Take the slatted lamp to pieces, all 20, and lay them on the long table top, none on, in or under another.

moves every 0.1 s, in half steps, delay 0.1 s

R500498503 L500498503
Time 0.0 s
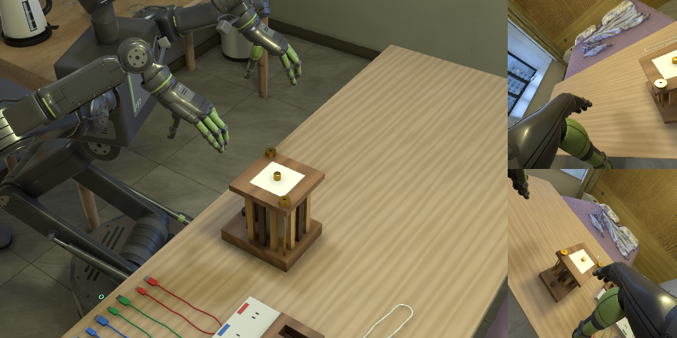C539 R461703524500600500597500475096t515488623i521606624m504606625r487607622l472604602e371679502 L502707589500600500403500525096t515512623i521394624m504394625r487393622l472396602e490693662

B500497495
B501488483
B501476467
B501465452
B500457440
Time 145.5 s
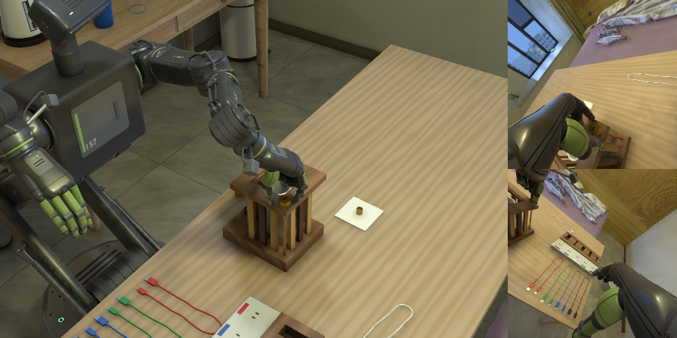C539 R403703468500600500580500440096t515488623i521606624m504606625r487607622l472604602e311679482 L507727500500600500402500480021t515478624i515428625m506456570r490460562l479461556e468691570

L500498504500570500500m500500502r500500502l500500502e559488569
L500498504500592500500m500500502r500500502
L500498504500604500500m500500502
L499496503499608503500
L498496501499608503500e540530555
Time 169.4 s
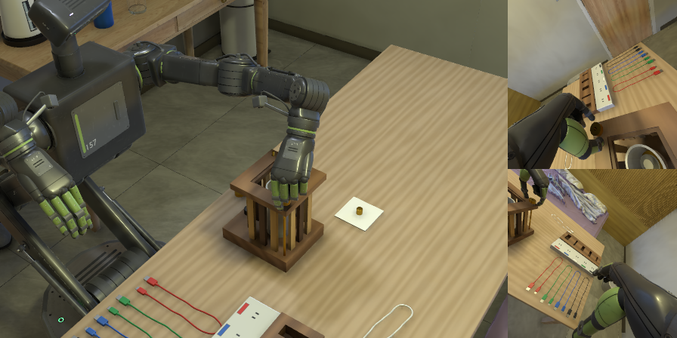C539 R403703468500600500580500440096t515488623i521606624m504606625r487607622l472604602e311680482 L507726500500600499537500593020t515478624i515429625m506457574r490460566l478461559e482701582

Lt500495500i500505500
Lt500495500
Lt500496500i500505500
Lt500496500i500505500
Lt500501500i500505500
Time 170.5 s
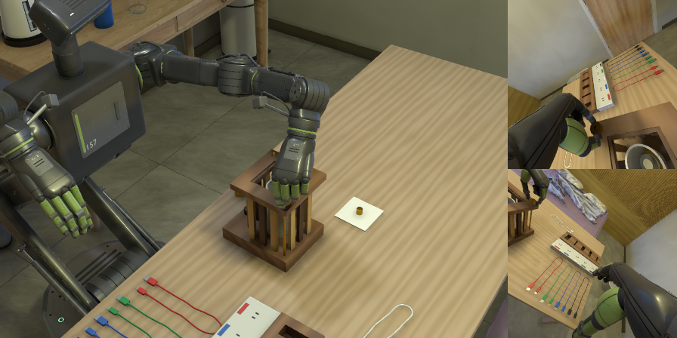C539 R403703468500600500580500440096t515488623i521606624m504606625r487607622l472604602e311679482 L507726500500600500533500595010t514471624i515437625m506457571r490460564l479461557e483702583

L498496505500418500500m500500497l500500498
L497498503500408500500t503493498i501507498m500500497r500500497l500500498
L498498501500406500500t503491498i501510497m500500497l500500498
L498496501500404500500t503489497i501512496m500500497r500499497l500499498e487462495
L498498501499402498500t504486496i502513496m500500497
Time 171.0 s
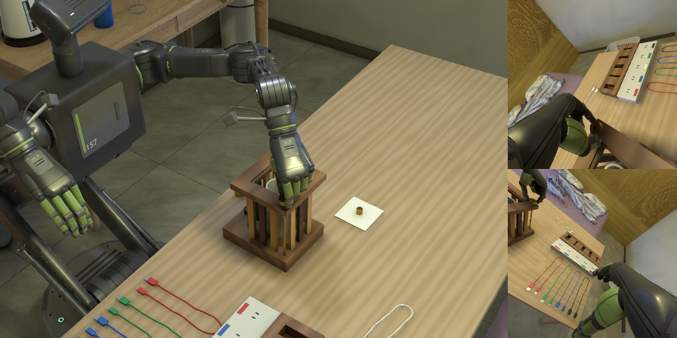C539 R403703468500600500580500440096t515488623i521606624m504606625r487607622l472604602e311680482 L507726500500600501460499591010t514471624i515436625m506456566r490460559l479460553e489699595

L498498501499398498500t503485496i502514496m500499498r500499498l500499499
L498496501500398500500t504484496i502514496r500499499l500499499
L497496499500402500500m500499499r500499499e440478423
L497496499500410500500
L498496501500424500500
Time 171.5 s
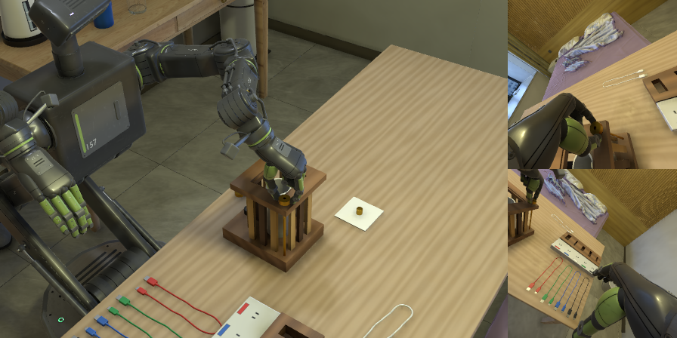C539 R403703468500600500580500440096t515488623i521606624m504606625r487607622l472604602e311680482 L507726501499600500403500524010t513472624i515437625m506455563r490459557l478459551e479691583

L498494501502444499500r499499499
L500492500502466499500
L500492500500484500500
Lt506483495r500499499
hold
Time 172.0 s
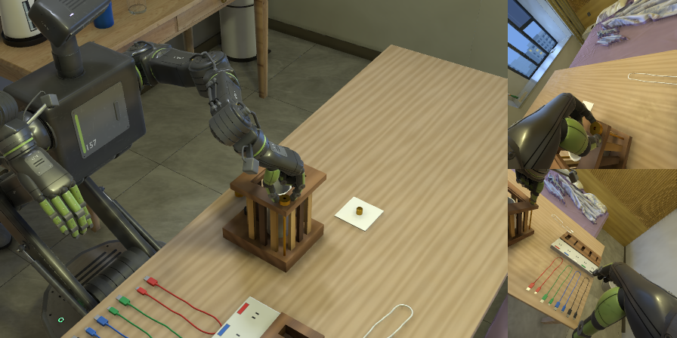C539 R403703468500600500580500440096t515488623i521606624m504606625r487607622l472604602e311680483 L507726500500600500402500480011t512472624i515437625m506455563r490458556l478459551e468692570

hold
L499498503t507483495
hold
hold
hold
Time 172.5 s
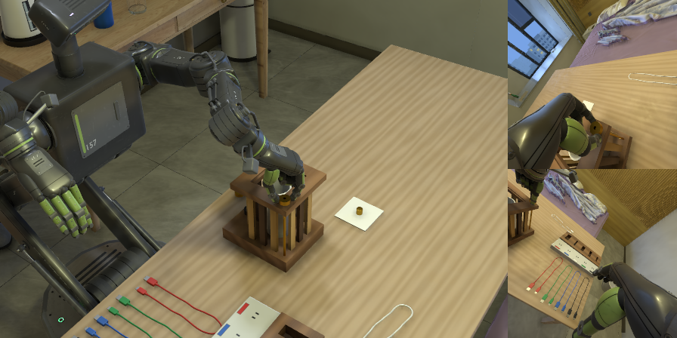C539 R403703468500600500580500440096t515488623i521606624m504606625r487607622l472604602e311680483 L507726501500600500402500479010t513471624i515437625m506455563r490457556l478459551e468692570

L501498502500500500500
hold
hold
hold
Lt505488497i502511497
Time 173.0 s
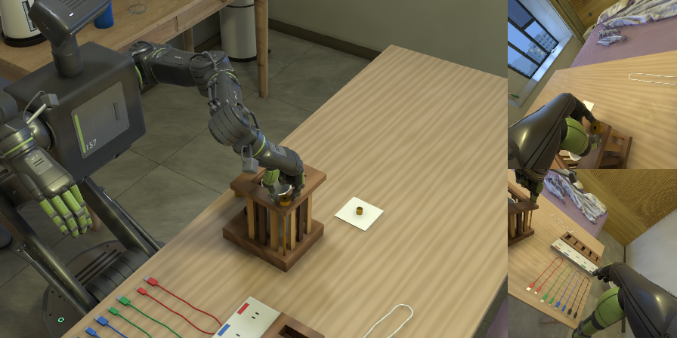C539 R403703468500600500580500440096t515488623i521606624m504606625r487607622l472604602e311680483 L507726501500600500402500479011t514472624i515437625m506455563r490457556l478459551e468692570

Lt502496499i501504499
Lt500501500i500499500
Lt500503500i500497500
Lt501504500i500495500
Lt502505500i500493500m500501505r500502504l500500503
Li500495500m500501506r500501504l500501503
Lt501501500m500500506r500502507l501502506
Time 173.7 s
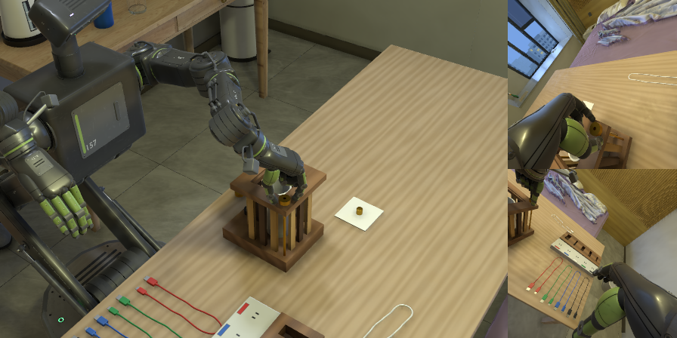C539 R403703468500600500580500440096t515488623i521606624m504606625r487607622l472604602e311679483 L507726500500600500402500479019t514477624i515430625m506456565r490458558l478459553e468692570

L499498503500502500500m500500506
L499498503500514500500m500500505r500500503l500500503
L499498503500528500500m500501504r500500502l500500502
L501496502500544500500m500500502r500500502l500500502
L499496503500558500500
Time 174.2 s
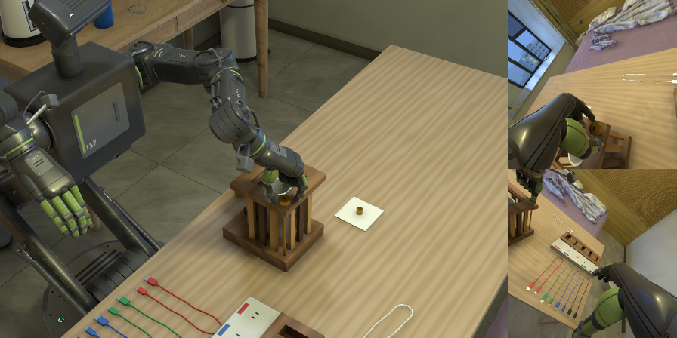C539 R403703468500600500580500440096t515488623i521606624m504606625r487607622l472604602e311679483 L507726500500600500400500494020t515478624i515428625m507457573r490459564l479460558e471692573

L499498503499580503500r500500502
L499500503499596503500e557510576
L500498504498604501500
L499496503498604501500
L501498502498600501500
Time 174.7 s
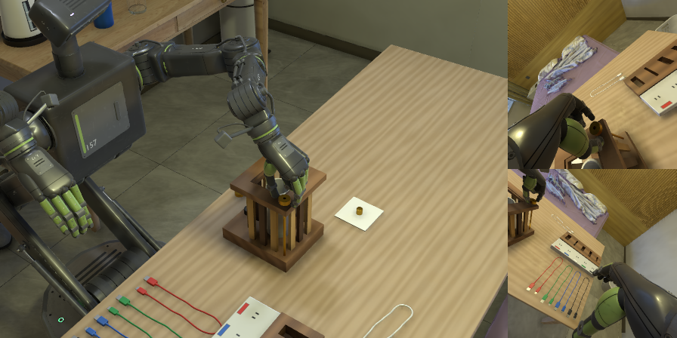C539 R403703468500600500580500440096t515488623i521606624m504606625r487607622l472604602e311680483 L507726500500600501427500569020t515478624i515428625m507456574r490459566l479460559e485694591

L501498502498598501500
L501498502498594501500
L501498502500592500500
L499498503500586500500
L499498503500572500500
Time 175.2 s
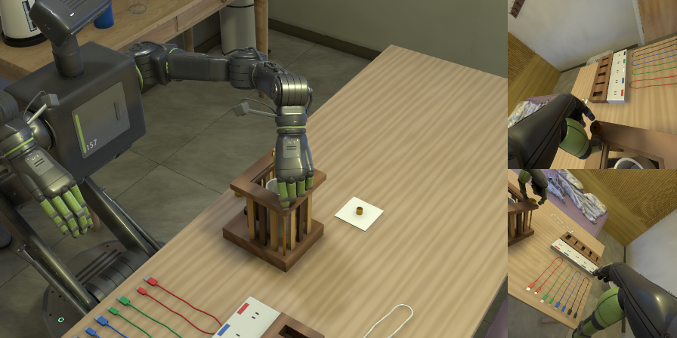C539 R403703468500600500580500440096t515488623i521606624m504606625r487607622l472604602e311680482 L507726500500600501507499600020t515478624i515428625m507456574r490459566l479460559e488703591

L500498504497554499500
L499498503497528499500
hold
hold
Lt500495500i500505500
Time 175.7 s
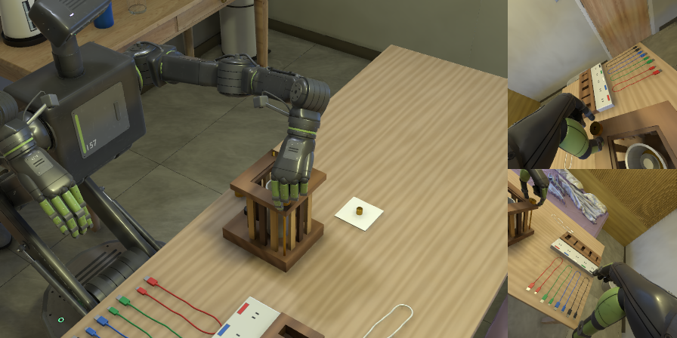C539 R403703468500600500580500440096t515488623i521606624m504606625r487607622l472604602e311680483 L507726500500600500538501592020t515478624i515428625m507456574r490459566l479460559e481701581

hold
Li500505500
Lt500496500i500505500
Lt500496500i500505500
Lt500501500i500505500
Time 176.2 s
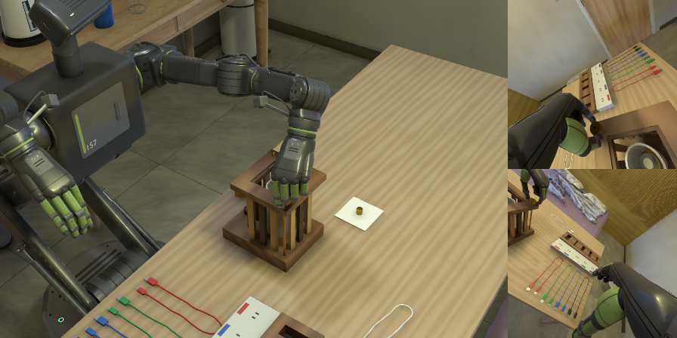C539 R403703468500600500580500440096t515488623i521606624m504606625r487607622l472604602e311680483 L507726500500600500538500593012t515472624i515435626m507456574r490459566l479460559e481701581

Lt500498499i500503499
Lt501491498i501508498m500500498r500500498l500500499
L500498504t501484496i502513496m500500497r500500497l500500497
Lt501483495i502514495m500500497l501500497
L500496504500488500500i502516495m500500497r500500497
L499496503500466500500m500500497r500500497l501499498e529506540
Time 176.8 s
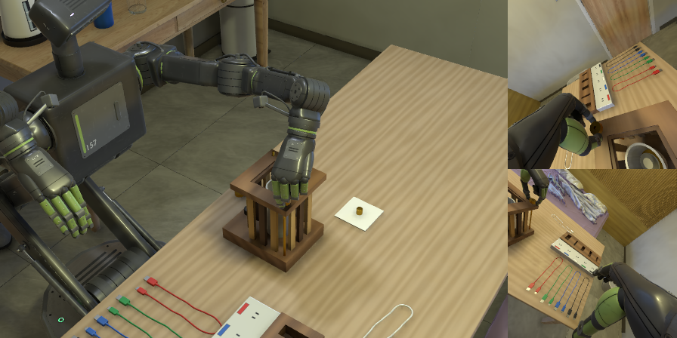C539 R403703468500600500580500440096t515488623i521606624m504606625r487607622l472604602e311680483 L507726500500600500538500593009t515471624i515437625m507456571r490459564l479460557e481701581

L499496503500444500500m500500497l500500498
L500496504500424500500t502484495m500500497r500500497l500500498
L500498504500414500500m500500497l500500498
L499496503498406501500e507470527
L499498503498404501500m500500497r500499497l500499498
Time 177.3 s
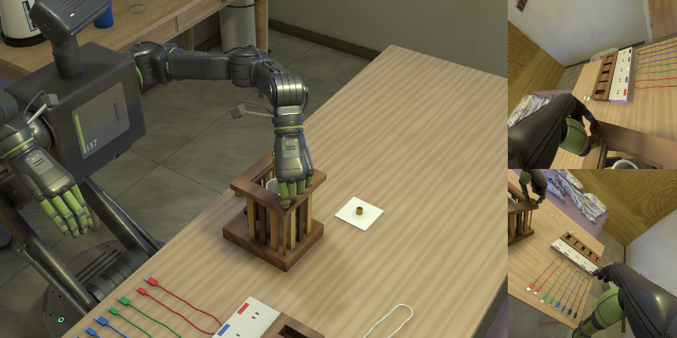C539 R403703468500600500580500440096t515488623i521606624m504606625r487607622l472604602e311680483 L507726500500600501484499599009t514470624i515437625m507456567r490459560l479460554e489701594

L499498503498402501500
L498498501500400500500
L500498500500398500500t503484496m500499498r500499499l500499499e455466438
L501498502500400500500
L499496503500406500500
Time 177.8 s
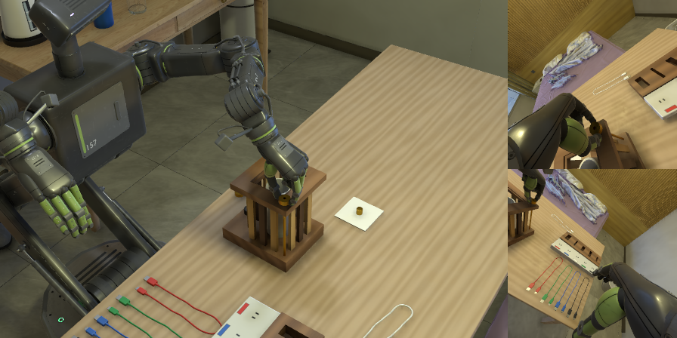C539 R403703468500600500580500440096t515488623i521606624m504606625r487607622l472604602e311680483 L507726500500600500412500547009t513471624i515438625m507456564r490458557l479459552e483692588

L499498503501416502500t504483495i502514495r499499499
L499494503501436502500
L499492503500458500500
L499494503500478500500
L499494503
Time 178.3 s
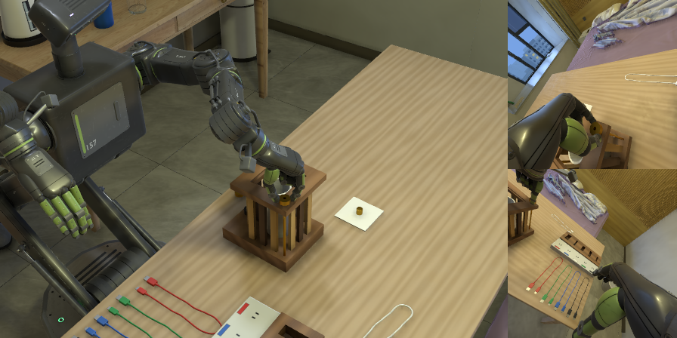C539 R403703468500600500580500440096t515488623i521606624m504606625r487607622l472604602e311679483 L507726500500600500402500483010t513471624i515438625m507455562r489457556l478458551e469692571

Lt506483495
hold
L499498503500500500500
hold
hold
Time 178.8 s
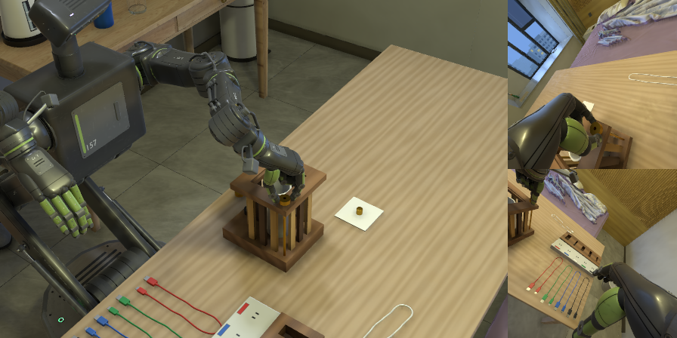C539 R403703468500600500580500440096t515488623i521606624m504606625r487607622l472604602e311679483 L507726500501600500402501479010t514471624i515438625m507455562r489457556l478458551e468692570

hold
Lt504485496i502512496
Lt502494499i501505499
Lt500501500i500499500
Lt500503500i500497500
Lt501504500i500496500
Lt501506500i500492500m500501504r500501502l500502502
Lt501504500i500494500m500502507r500502506l501502503
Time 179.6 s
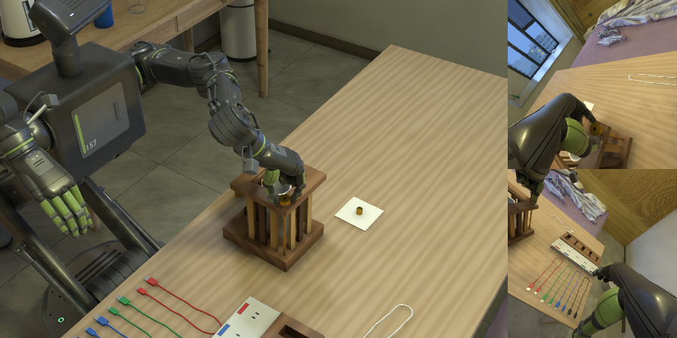C539 R403703468500600500580500440096t515488623i521606624m504606625r487607622l472604602e311679483 L507726500501600500402501480016t514475625i515434625m507455563r489457556l478458551e468692570

Lm500502508r500500505l501502506
Lt501500500m499500506r500500503
L499498503498510501500t500499500m499499505r500500502
L499500503498524501500r500500502l500500502
L500498504500542500500m500500502r500500502l500500502
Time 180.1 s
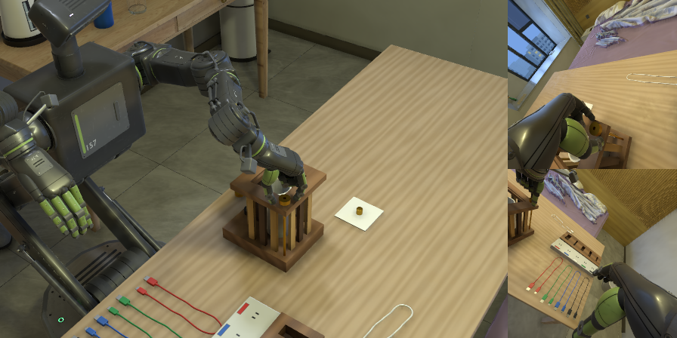C539 R403703468500600500580500440096t515488623i521606624m504606625r487607622l472604602e311679483 L507726500500600500401500485020t515478624i515428625m506456573r490459562l479461557e469692571

L499498503501556502500r500500502
L501498502501576502500l500500501
L501498502500594500500e556510574
L500498504498602501500r500501501
L498496505498604501500
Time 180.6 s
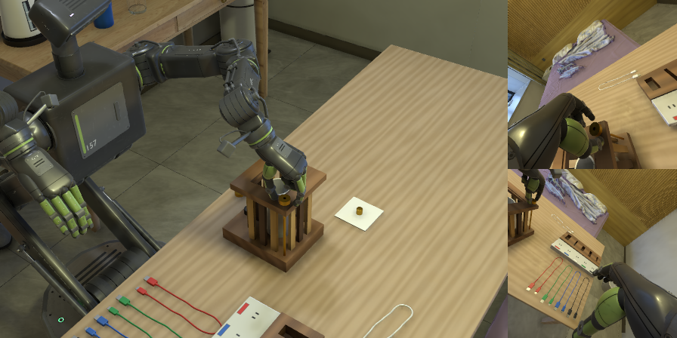C539 R403703468500600500580500440096t515488623i521606624m504606625r487607622l472604602e311680483 L507726500500600501413500550020t515477624i515428625m506457574r490459565l479461559e482693586

L499496503498604501500
L500498500498602501500r500500501e518532517
L501498502499598503500
L501496502498594501500
L499500503498586501500
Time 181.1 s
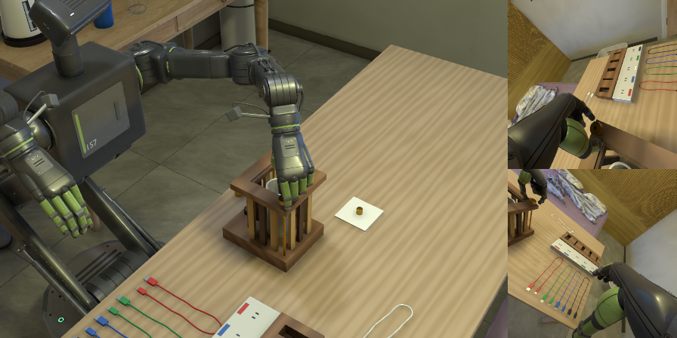C539 R403703468500600500580500440096t515488623i521606624m504606625r487607622l472604602e311680482 L507726500500600501489499599020t515477624i515428625m506457574r490460566l479461559e489701594

L499498503500572500500
L499498503500554500500
L499498503499530498500
hold
hold
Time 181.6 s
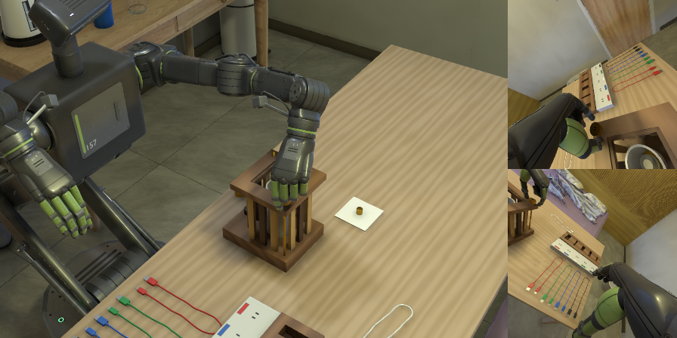C539 R403703468500600500580500440096t515488623i521606624m504606625r487607622l472604602e311680482 L507726500500600500538500593020t515477624i515428625m506457574r490459566l479461559e481701581

Lt500495500i500505500
hold
Lt500495500i500505500
Lt500495500i500505500
Lt500495500i500505500
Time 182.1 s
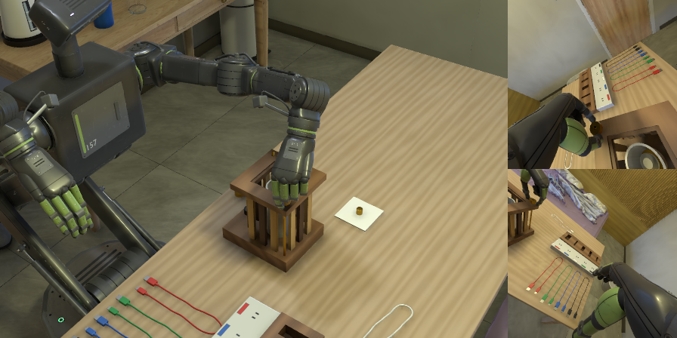C539 R403703468500600500580500440096t515488623i521606624m504606625r487607622l472604602e311680483 L507726500500600500538500593013t515473625i516433626m506457574r490459566l479461559e481701581

Lt500501500i500505500
L499496503500492500500t500496499i500504499
L499498503500472500500t501489497i501510497m500500498r500500497l500500498
L500498504500448500500t502482495i502514495m500500497l501500497
L500498506498428501500i502514495m500500497r500500497e536500561
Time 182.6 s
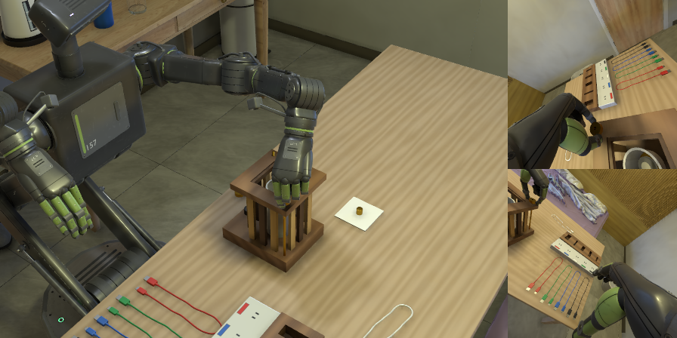C539 R403703468500600500580500440096t515488623i521606624m504606625r487607622l472604602e311680483 L507726500501600501524499597010t514472625i515437625m506457573r490459565l478461558e484702584

L500498504498416501500t502482495i502515495m500500497r500500497l501499498
L499498503498408501500t502483495i502516495m500500497l501500498
L498498501500404500500m500500497r500500497l500500498
L501498502500402500500m500500497l500500498
L500498500498400501500m500500497r500499497l500500498e473460466
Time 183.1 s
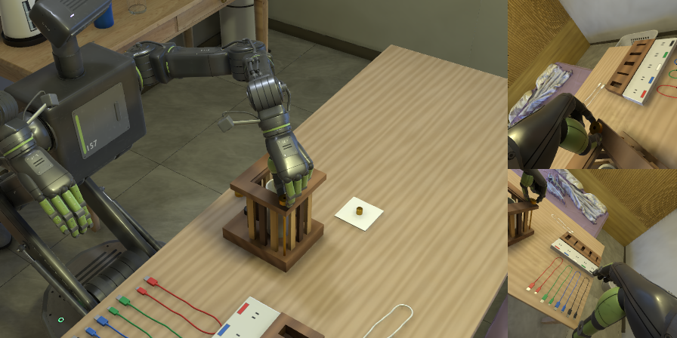C539 R403703468500600500580500440096t515488623i521606624m504606625r487607622l472604602e311680483 L507726500500600501446500584009t514470624i515436625m506456568r490460561l479460555e488698595

L498498501498398501500
L501498502500398500500m500500497r500499497l500499498
L501498502500404500500
L498498501500414500500
L498496501500432500500m500499498r500499499l500499499
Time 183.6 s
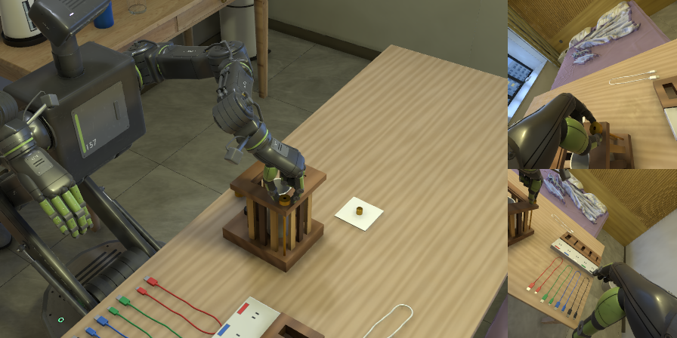C539 R403703468500600500580500440096t515488623i521606624m504606625r487607622l472604602e311680482 L507726500500600500400500509009t514471624i515437625m506456564r490459557l479459552e478691581

L499494503501454502500
L499494503501474502500
hold
hold
hold
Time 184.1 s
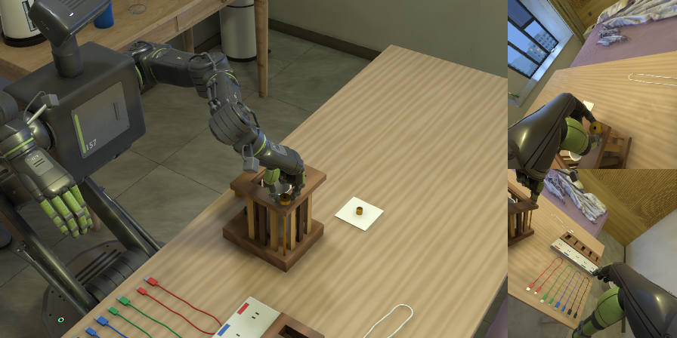C539 R403703468500600500580500440096t515488623i521606624m504606625r487607622l472604602e311679483 L507725500500600500402500479009t514471624i515437625m506455562r490458556l478458551e467692570

hold
hold
L498498505
hold
hold
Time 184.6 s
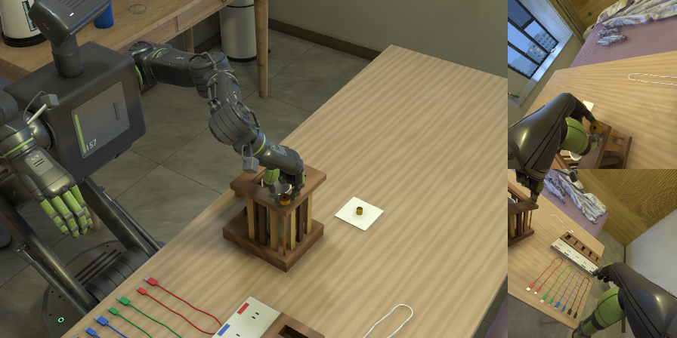C539 R403703468500600500580500440096t515488623i521606624m504606625r487607622l472604602e311679483 L507725500500600500402500479009t515471624i515437625m506455562r490458556l478458551e468692570

L499492503
L499486503
L499480503
L500476504
L497478508500508500500
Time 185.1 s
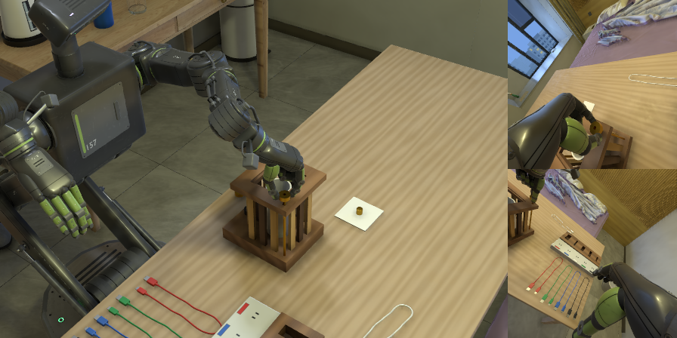C539 R403703468500600500580500440096t515488623i521606624m504606625r487607622l472604602e311679483 L507723500500600500402500479009t515471624i515437625m506455562r490458556l478458551e467691569

L493484514500516500500e523482530
L492484523500524500500
L490480528500530500500
L484478530500534500500
L481480532500536500500
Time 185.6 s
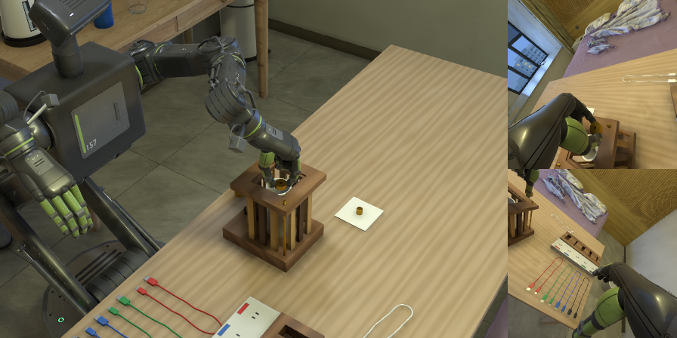C539 R403703468500600500580500440096t515488623i521606624m504606625r487607622l472604602e311679483 L505718505500600500400500499009t515471624i515437625m506455562r490458556l478458551e474687578

L476484536498536501500
L472488542498536501500e536492565
L467492546501534502500
L464496549501534502500
L462498550501536502500
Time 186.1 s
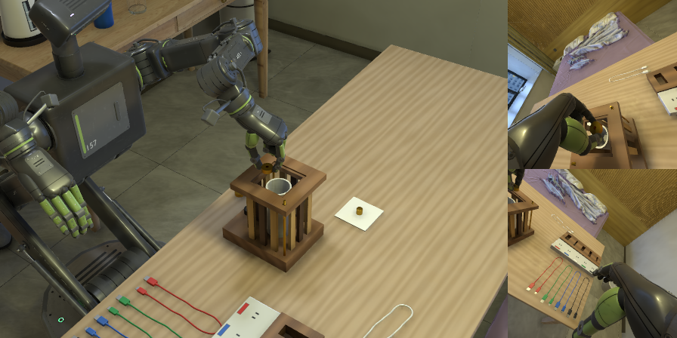C539 R403703468500600500580500440096t515488623i521606624m504606625r487607622l472604602e311680483 L497715515500600500405500532009t515470624i515437625m506455562r490458556l478458551e484685596

L465500551500536500500
L464498549500534500500
L463498548501534502500e516504556
L461498548501536502500
L464498549501536502500
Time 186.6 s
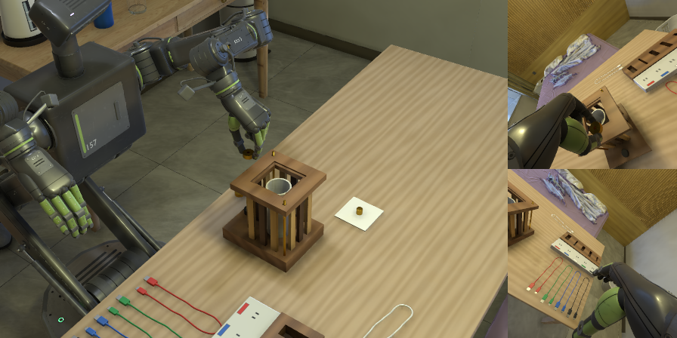C539 R403703468500600500580500440096t515488623i521606624m504606625r487607622l472604602e311680482 L487715528501600500421501561009t515470624i515437625m506455562r490458556l478458551e490687612

L464500549501534502500
L463502548500534500500
L464508545500536500500
L469514541501534502500
L472524537501534502500
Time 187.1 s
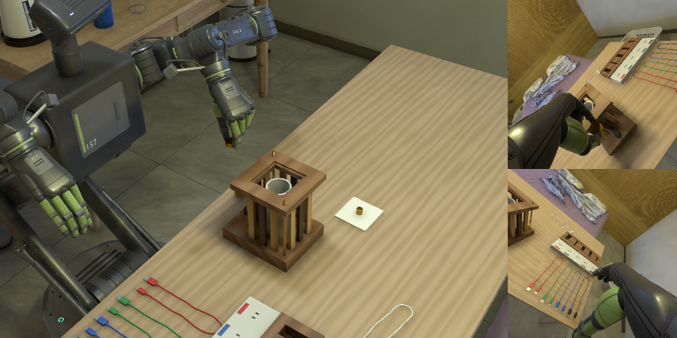C539 R403703468500600500580500440096t515488623i521606624m504606625r487607622l472604602e311680482 L477717540501600500445501584009t515470624i515437625m506455562r490458556l478458551e493691626

L474532532501534502500
L476534531501536502500
L476536531500536500500e502530542
L475536530500534500500
L477538529501534502500
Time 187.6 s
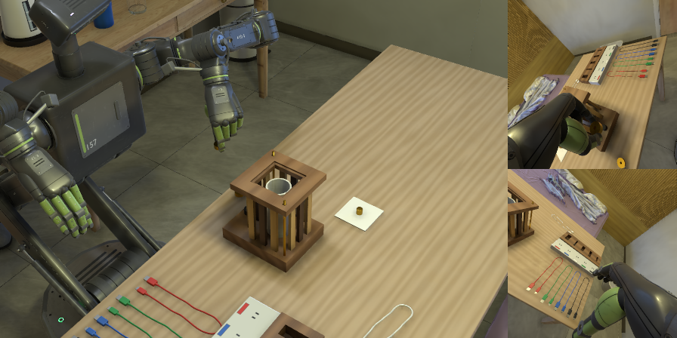C539 R403703468500600500580500440096t515488623i521606624m504606625r487607622l472604602e311680482 L470726548501600500475500597009t515470624i515437625m506455562r490458556l478458551e495700638

L481550523501530502500
L489562515500526500500
L498578505500522500500
L506588498501518502500
L507592495501516502500e501542513
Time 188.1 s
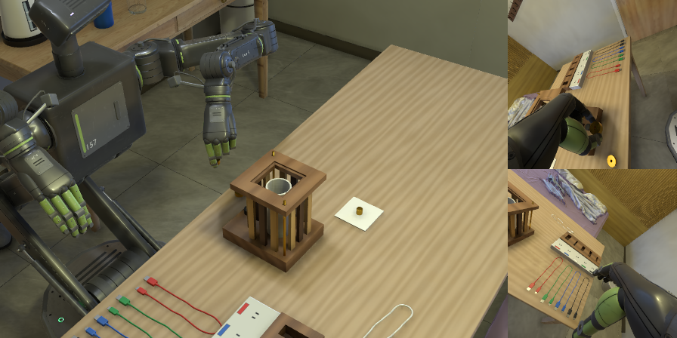C539 R403703468500600500580500440096t515488623i521606624m504606625r487607622l472604602e311680482 L467743552500600500501500600009t515470624i515437625m506455562r490458556l478458551e495710645

L507590495498514501500
L508590494498510501500
L510590494500506500500
L510572494499504498500
L507550495
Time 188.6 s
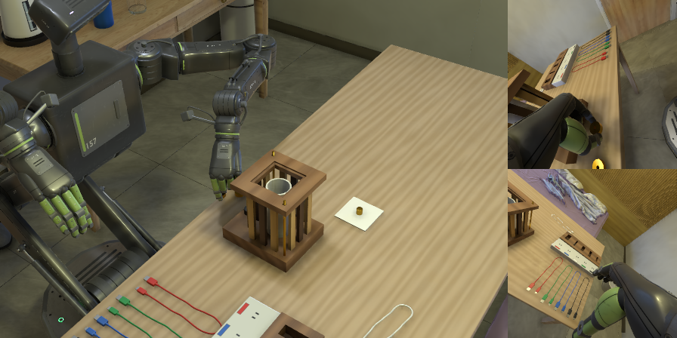C539 R403703468500600500580500440096t515488623i521606624m504606625r487607622l472604602e311679482 L469768550500600501511499599009t515470624i515437625m506455562r490458556l478458551e495722646

L503526497
hold
hold
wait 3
L502498499
hold
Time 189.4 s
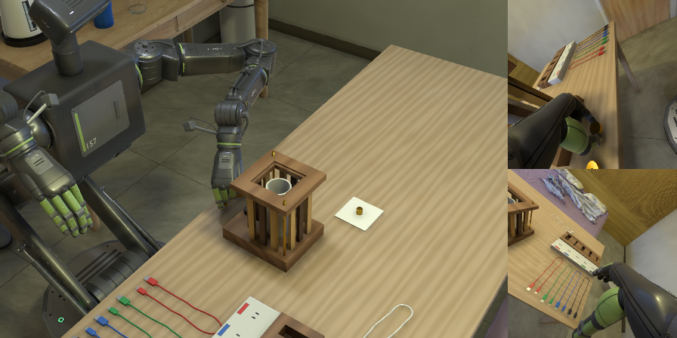C539 R403703468500600500580500440096t515488623i521606624m504606625r487607622l472604602e311679482 L470773550500600500511500599009t515470624i515437625m506455562r490458556l478458551e495726646

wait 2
L501500502
L501502502
L501506502
L500508500
L500510500
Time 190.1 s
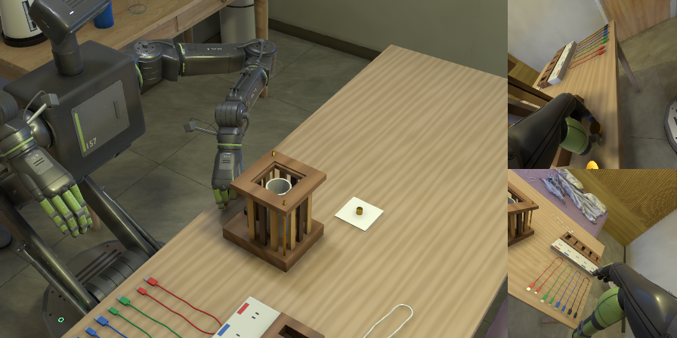C539 R403703468500600500580500440096t515488623i521606624m504606625r487607622l472604602e311679482 L470774549500600500511500599009t515470624i515437625m506455562r490458556l478458551e495726646

L500510500
L501508502
L501506502
L501498502
hold
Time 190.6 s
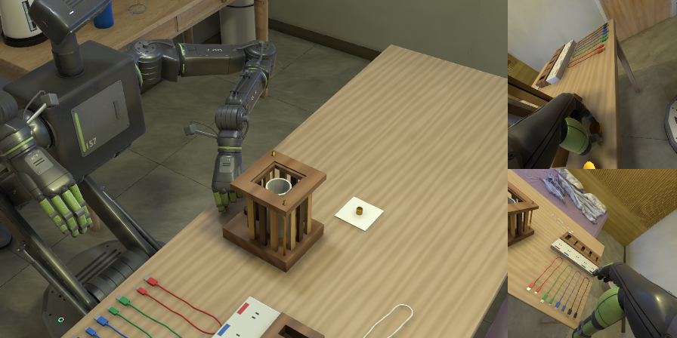C539 R403703468500600500580500440096t515488623i521606624m504606625r487607622l472604602e311679482 L470776549500600500511500599009t515470624i515437625m506455562r490458556l478458551e494727646

hold
hold
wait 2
Lt501490497i502510497
L500496500t500498500i500502500
L500490500t500502500i500498500
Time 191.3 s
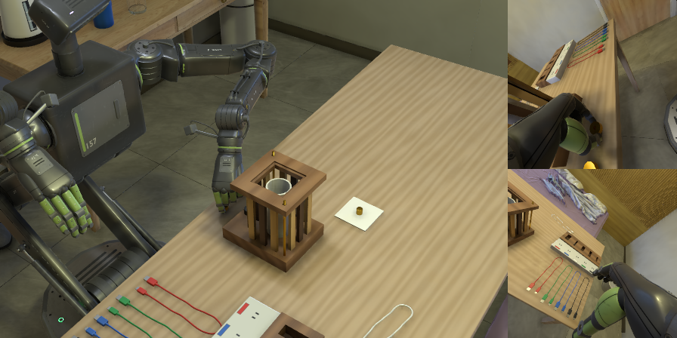C539 R403703468500600500580500440096t515488623i521606624m504606625r487607622l472604602e311679482 L470775549500600500511500599010t515471624i515437625m506455562r490458556l478458551e494727646

L500480500t500501500i500499500
L497460503t500502500i500498500
L496446506t500504500i500496500m500500501
L496462506t500510500i500490500m500501505r500501504l501502503
L497486503t500508500m500502507l500502505
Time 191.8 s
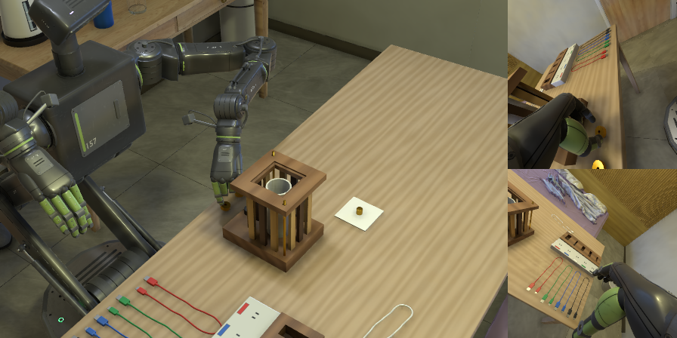C539 R403703468500600500580500440096t515488623i521606624m504606625r487607622l472604602e311679482 L469767550500600500511500599016t515475625i515432626m506455563r490458556l478459551e495724646

Lm500502508r500502504l500501504
Lm500500506r500501505l500500502
L500496500t500503500i500498500m500499504l500500502
L498478501500496500500m500499503r500499503
L497458503500490500500t500505500i500496500r500500502l500500502
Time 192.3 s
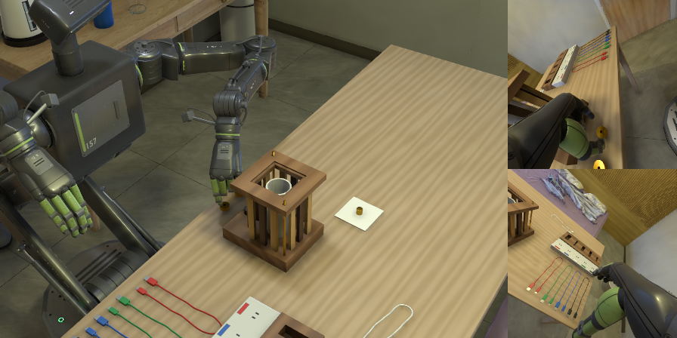C539 R403703468500600500580500440096t515488623i521606624m504606625r487607622l472604602e311679482 L469766550500600500511500599027t515483625i515424626m506457573r490460564l478460556e495723646

L496432506500484500500t501505500i500495500r500500502
L494414507500480500500l500500502
Re502500499 L495408504500478500500t500506500i500494500e504450488
L498412501500476500500l501501502
L505420496501474502500t500506500i500494500
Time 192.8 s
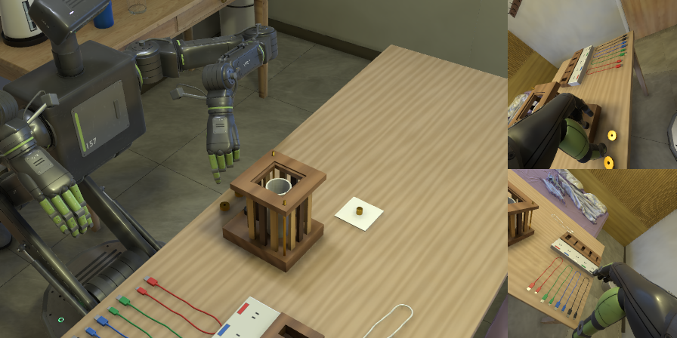C539 R403703468500600500580500440096t515488623i521606624m504606625r487607622l472604602e311679482 L468746551501600500494500600038t515490625i515417626m506456574r490460566l478460559e496714645

L510426492501472502500t500506500i500494500
L511430489500470500500t500506500i500494500
L513432488500470500500t500506500i500494500
L514436486500470500500t500505500
L517442484500470500500t500506500i500494500e494454470
